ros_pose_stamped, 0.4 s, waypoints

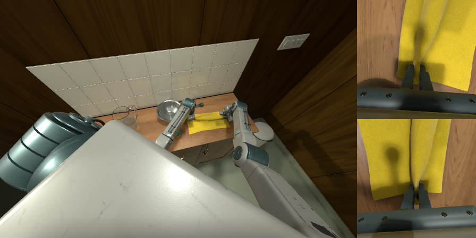R 756 7 832, 26 21 -94, 65 68 33, 8. L 603 229 834, 21 -2 -98, -69 -72 -13, 10. Camera 116 38 1594, 48 29 -83, 52 -85 0
right_pose: {position: {x: 0.7563, y: 0.0065, z: 0.8324}, orientation: {x: 0.370, y: 0.914, z: 0.145, w: 0.082}}
right_gripper: {position: 0.0079}
left_pose: {position: {x: 0.6030, y: 0.2288, z: 0.8337}, orientation: {x: -0.921, y: 0.375, z: -0.101, w: 0.028}}
left_gripper: {position: 0.0101}

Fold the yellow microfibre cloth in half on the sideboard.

right_pose: {position: {x: 0.7557, y: 0.0066, z: 0.8324}, orientation: {x: 0.372, y: 0.914, z: 0.135, w: 0.085}}
right_gripper: {position: 0.0459}
left_pose: {position: {x: 0.6019, y: 0.2286, z: 0.8334}, orientation: {x: -0.921, y: 0.375, z: -0.099, w: 0.028}}
left_gripper: {position: 0.0501}
